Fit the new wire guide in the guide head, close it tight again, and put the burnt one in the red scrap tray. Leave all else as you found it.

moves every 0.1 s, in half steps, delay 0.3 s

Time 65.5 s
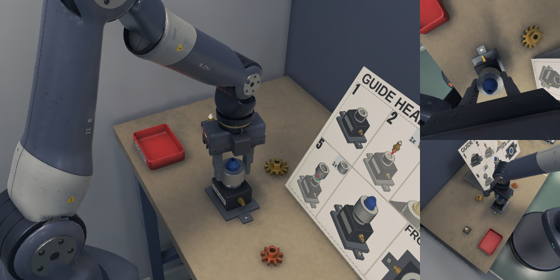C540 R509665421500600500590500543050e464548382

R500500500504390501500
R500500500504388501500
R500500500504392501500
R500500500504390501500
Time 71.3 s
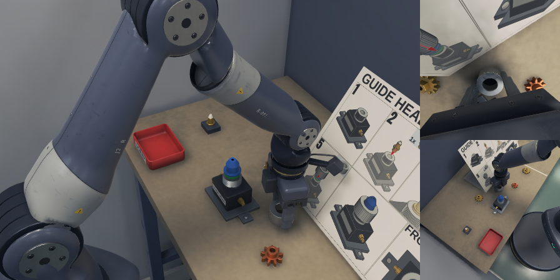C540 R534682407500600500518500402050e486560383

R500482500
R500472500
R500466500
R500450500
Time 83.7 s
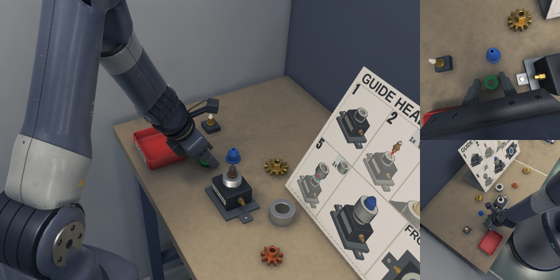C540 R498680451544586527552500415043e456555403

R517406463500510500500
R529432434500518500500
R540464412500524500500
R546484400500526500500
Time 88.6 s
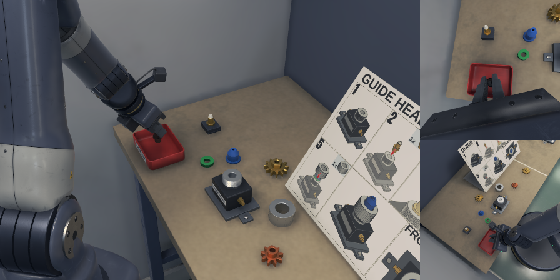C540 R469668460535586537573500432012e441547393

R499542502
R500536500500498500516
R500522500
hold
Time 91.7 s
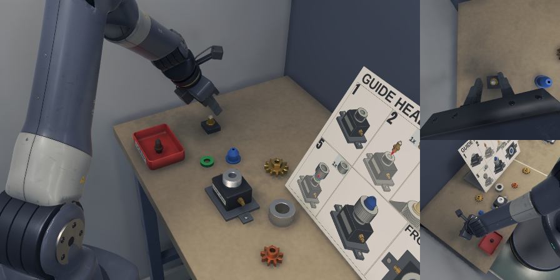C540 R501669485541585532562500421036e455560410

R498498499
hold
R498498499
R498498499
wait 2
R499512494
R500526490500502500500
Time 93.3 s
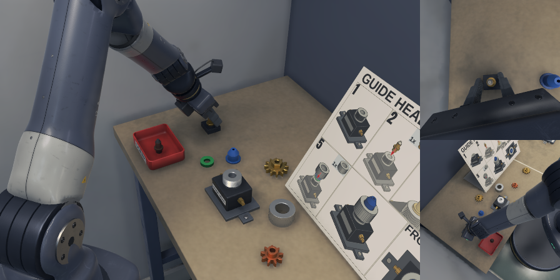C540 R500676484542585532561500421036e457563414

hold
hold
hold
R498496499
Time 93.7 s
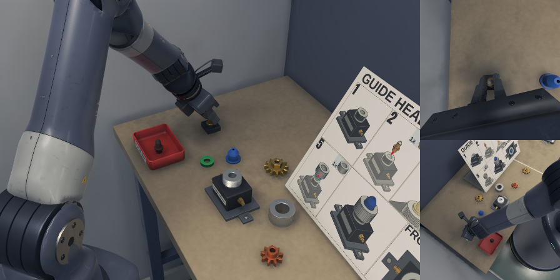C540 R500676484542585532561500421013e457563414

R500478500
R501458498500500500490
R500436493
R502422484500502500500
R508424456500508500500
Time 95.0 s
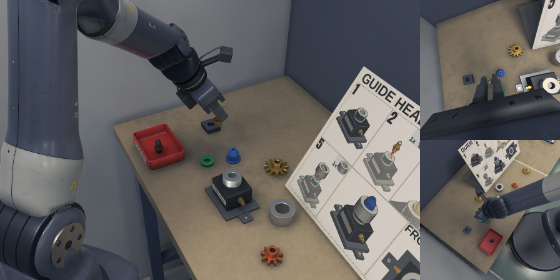C540 R505654454546585524546501411012e451547388

R519502397500518500500
R514512423498514499500
R507520453498510499500
R504516478
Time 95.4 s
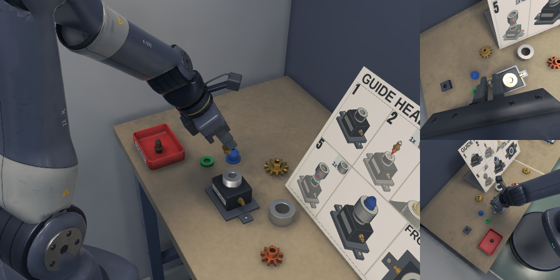C540 R509655430549585517532501405012e448543376

hold
hold
hold
hold
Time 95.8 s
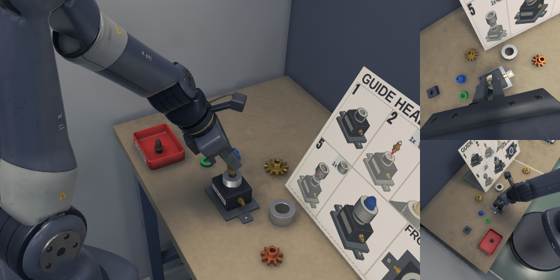C540 R511658421550585514526500404012e448542373

hold
R502500501
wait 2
R501500498
hold
R500502500
R500510500
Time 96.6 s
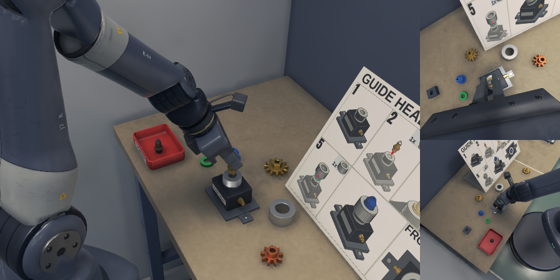C540 R511658421550585514527500404012e449542373

R500518500
R501522498
R501522498
R501516498
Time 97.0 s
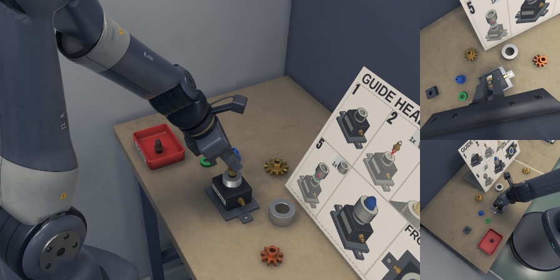C540 R511659421551585514527500404012e449542374

hold
hold
R501502498499500502514
hold
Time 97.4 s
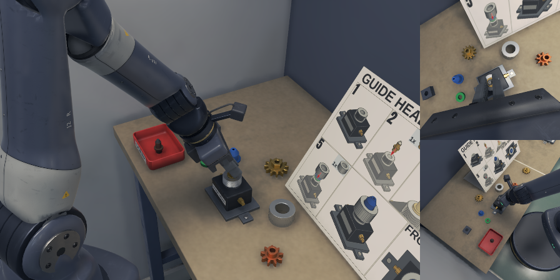C540 R511663421551585514527500404012e452544377

hold
hold
R500494500
R502474501
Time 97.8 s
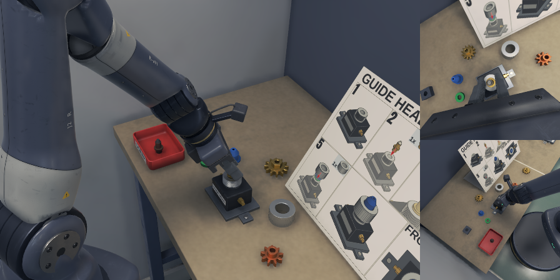C540 R511663421550586514527500404024e452544377

R499456504500498500500
R487452528500492500500
R475460558500484500524
R463476584500478500500
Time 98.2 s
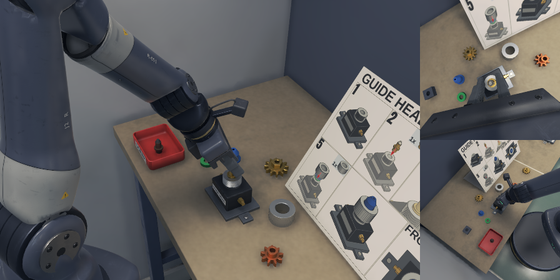C540 R511659421550586514527500404026e451543376

R459498596502474501500
R458526594502474501500
R464550583499478502500
R475574554499486502500
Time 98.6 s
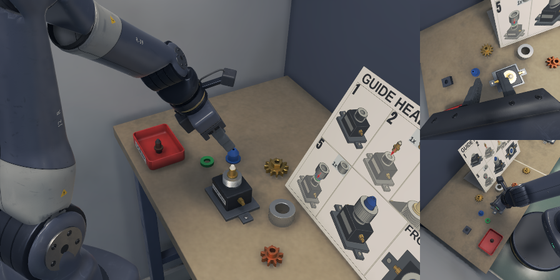C540 R505652435548585520539500408044e446542374

R485590527502492501500
R494582508
R497560500
R500530497
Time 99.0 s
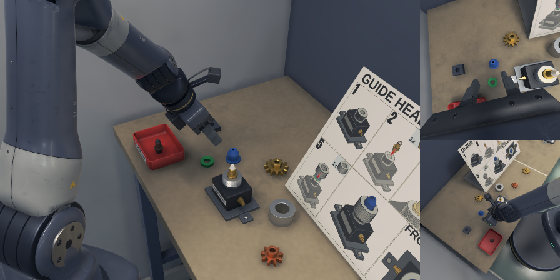C540 R499665450544586526551499414050e450547388

hold
hold
hold
hold
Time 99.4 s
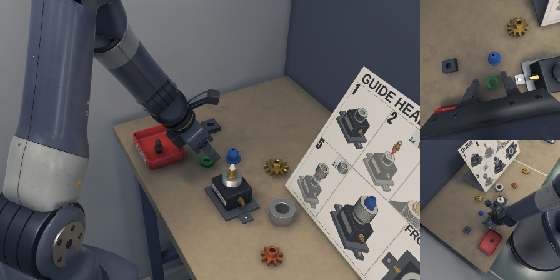C540 R498676451544586527552500415050e455552399

R501512498
R501524498500500500491
R500528497
R500524497
R500514497
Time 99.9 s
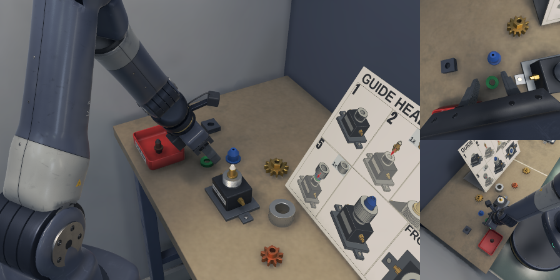C540 R498677451544586527552500415050e455553400

hold
hold
R500500500500500500482
hold
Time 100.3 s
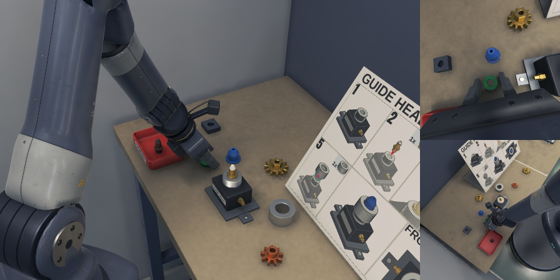C540 R498682451544586527552500415041e457556403

hold
hold
R501494498
R500474500500500500492
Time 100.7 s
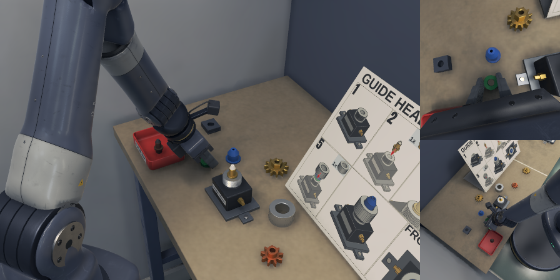C540 R498682451544586527552500415030e457556404

R500448500
R501420498
R502404494
R508402479500506500500
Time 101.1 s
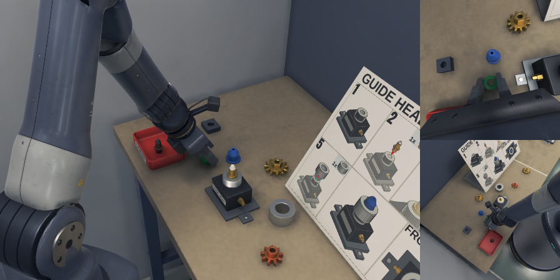C540 R498678451544586527552500415029e456554402

R519414457500512500500
R532440429500518500500
R541468411500524500500
R543488405498526499500
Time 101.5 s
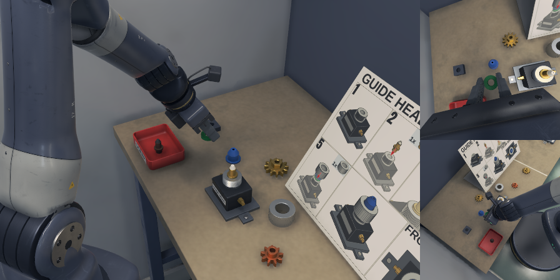C540 R499658448545586526550500413029e450546386

R539500410498524499500
R531514431498520499500
R518522459498512499500
R509516482
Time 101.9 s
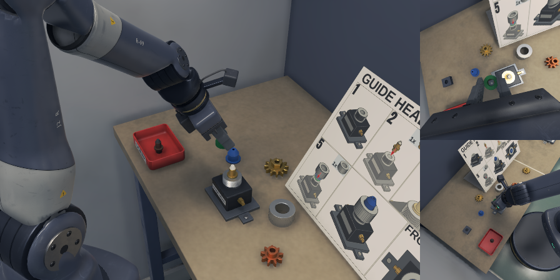C540 R508652429548586518534500406029e446542373

R503506492500502500500
hold
hold
R500508500
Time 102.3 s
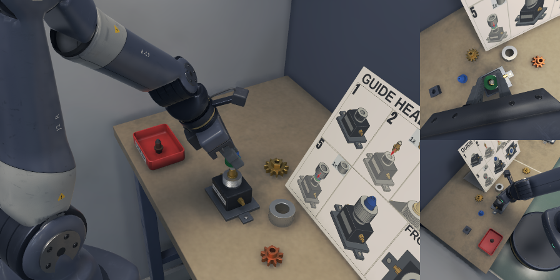C540 R511655421550586514527500404029e447542371

R500518500
R500524500
R500526500
R501524498
R501522498
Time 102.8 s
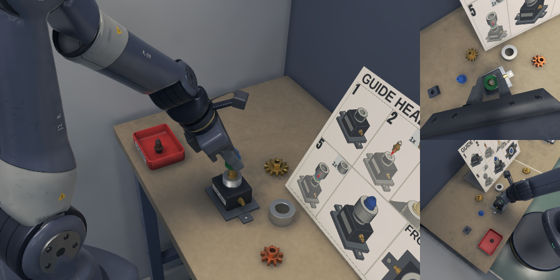C540 R511657421550586514527500404029e448542373

R501514498
hold
hold
R501500498500500500514
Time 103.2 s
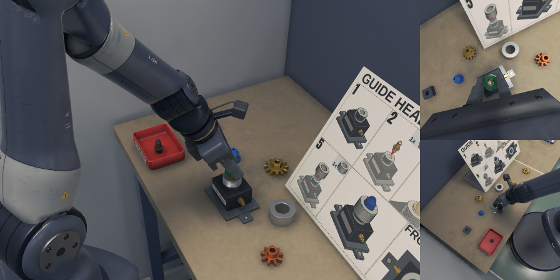C540 R511662421549586514527500404029e452543377

hold
hold
hold
R500496500
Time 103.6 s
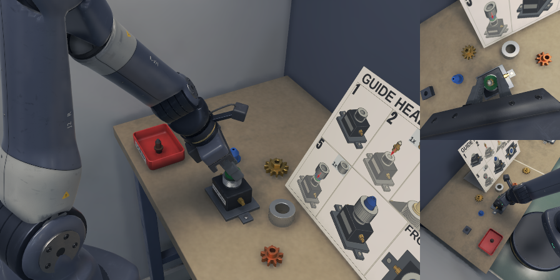C540 R511663421549586514527500404034e452544377

R500476500
R499456504
R501452528500494500500
R504458558500490500507
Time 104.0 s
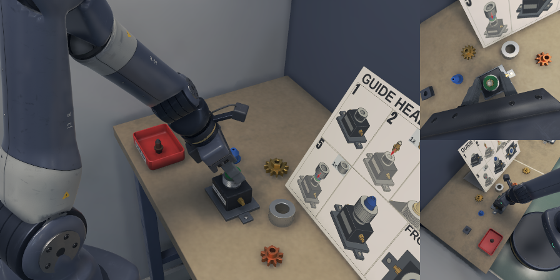C540 R511663421549586514527500404043e452544377

R507476582500486500500
R506498596500484500500
R506520599500484500500
R506536589500484500500
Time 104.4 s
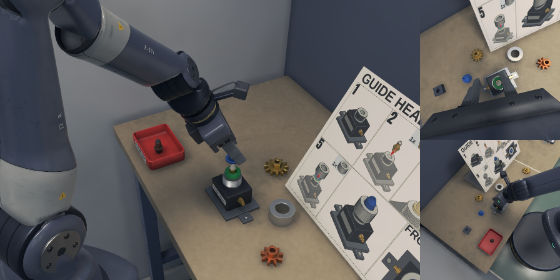C540 R512653427549586516530500405045e448542374

R506560566502488501500
R503576537503494500500
R501570516
R499550502
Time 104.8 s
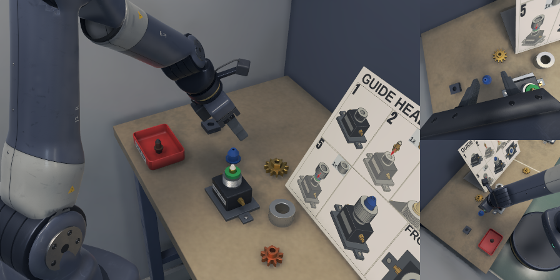C540 R513657448547586521542499409050e454547387

R500526497
hold
R500500497
hold
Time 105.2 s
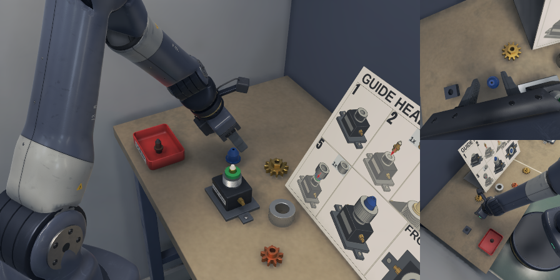C540 R514671454546586523544500410050e460554398

R498502499
R500514500
R500530500499498502489
R500536500
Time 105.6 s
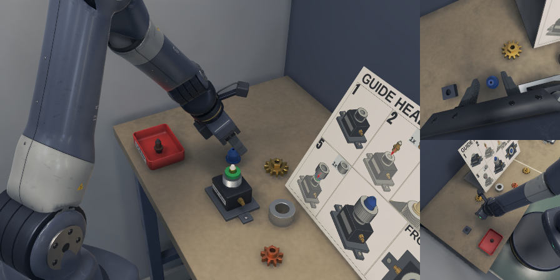C540 R514672453546586523544500410050e461554399

R498534499500500500500
R498520499
R498506499
hold
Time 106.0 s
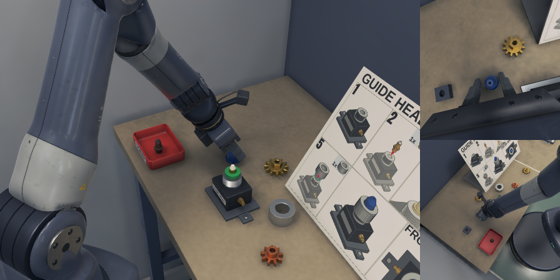C540 R514678454546586523545500411039e463557402

R498498499500500500480
hold
hold
R501500498
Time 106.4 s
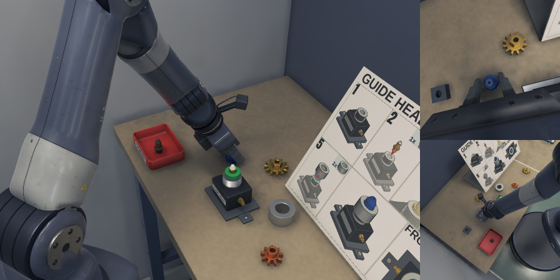C540 R513680454546586523545500411039e464558404

hold
hold
R500496500500500500492
R500474500
R500448500
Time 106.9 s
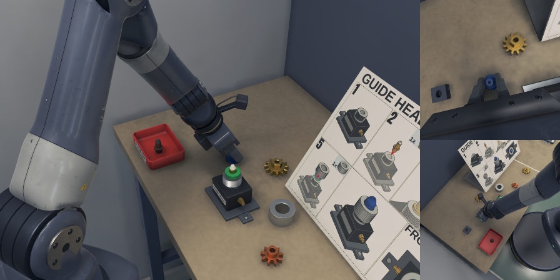C540 R513680454546586523545500411025e464558404

R501422498
R500404493
R499402474500504500500
R497414453500508500500
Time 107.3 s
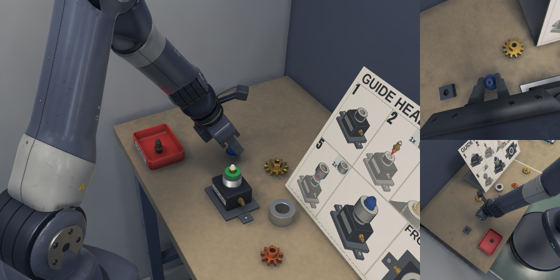C540 R513673454546586523545500411025e462555401

R496442425500514500500
R495470402500516500500
R494490396498518499500
R494500401498518499500
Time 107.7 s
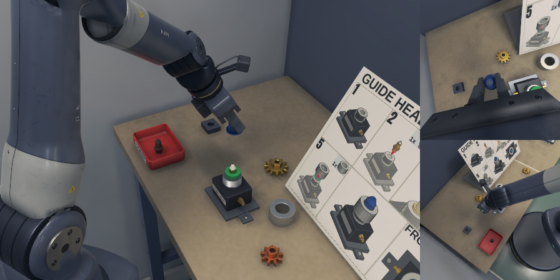C540 R513655448547586522542500409025e453546385

R495512426500512500500
R498520456499508502500
R500516480
hold
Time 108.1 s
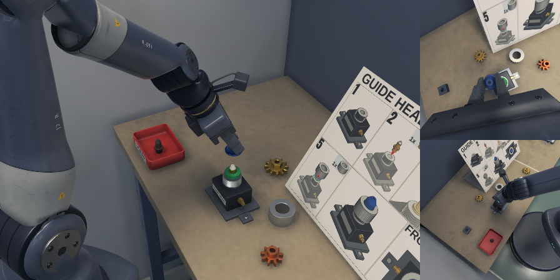C540 R511651425549586515529500404025e447542372

hold
hold
R500512500
R500522500501500498500
R500526500
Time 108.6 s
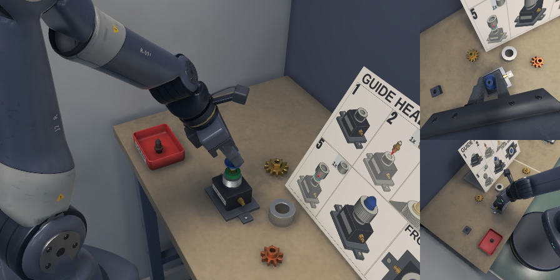C540 R511654421549586514527500404025e447541370

R498524499
R498516499
hold
hold
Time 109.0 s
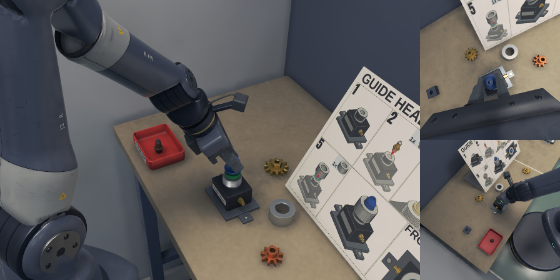C540 R511659421550586514527500404025e449542373

R500504500499500502515
hold
hold
hold
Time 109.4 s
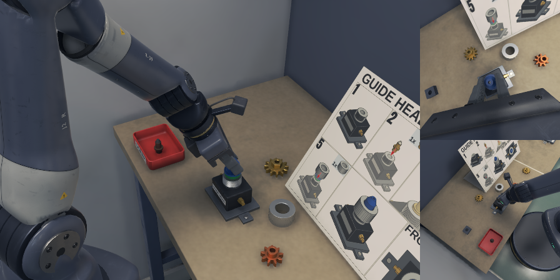C540 R511660421550585514527500404027e450543375

R501496498
R501488498
R500478500
R500470500
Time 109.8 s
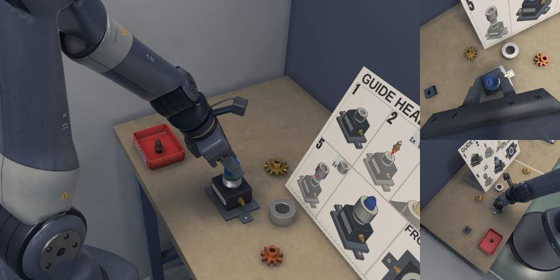C540 R511660421549586514527500404040e450543375

R503462500
R518458489496502509500
R535460479492506521532
R550478472489506532500
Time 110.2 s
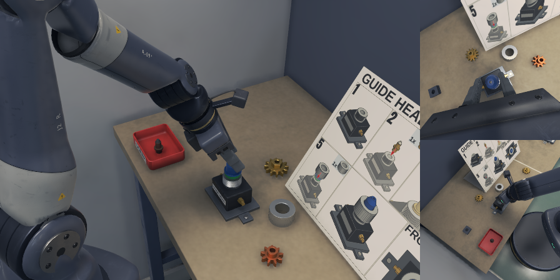C540 R511656421550586514527500404040e448542372

R558496466489506539500
R561510465490506540500
R559520467493506540500
R553544469496506536500
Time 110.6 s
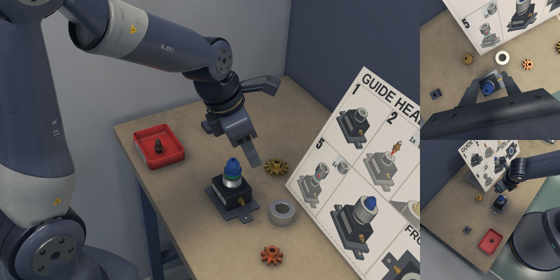C540 R518648417537593507524498403052e448542369

R545566473496506529500
R526582485498504516500
R508584493500500507500
R500570497
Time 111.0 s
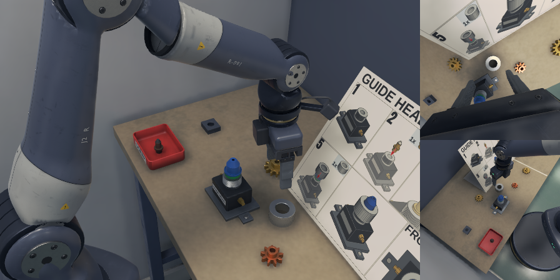C540 R532655409505600501519500402072e466547375

R500550497
R498524499
hold
hold
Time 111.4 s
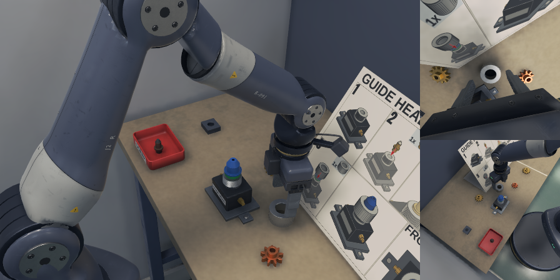C540 R534672408499600500518500402072e480555380

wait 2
R500500500
R500508500
R500524497500502500500
R500534497500502500491
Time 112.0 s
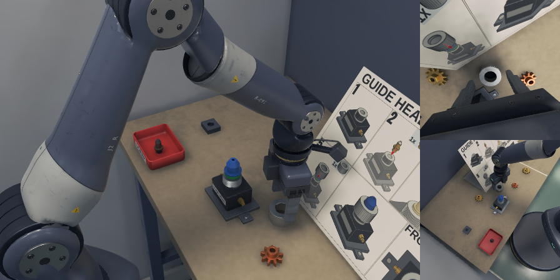C540 R534674408500600500519500402072e482556381

R498538499
R498528499
R498512499
hold
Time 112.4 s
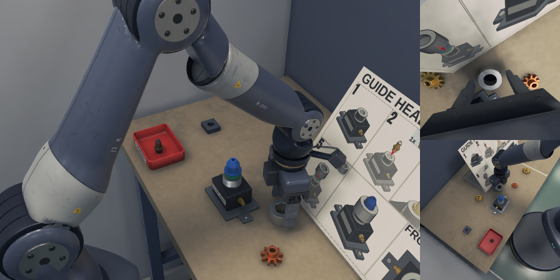C540 R534678407500600500518500402071e484558382

hold
R500500500500500497476
hold
R498498499500500500500
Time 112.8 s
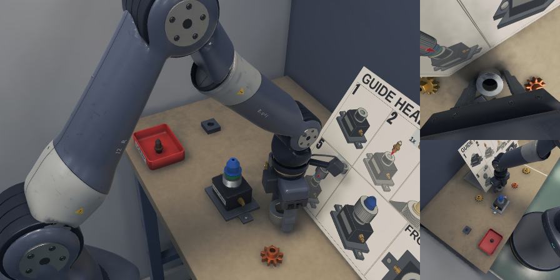C540 R534682407500600500518500402063e486560383

R498498499
hold
hold
R500484500
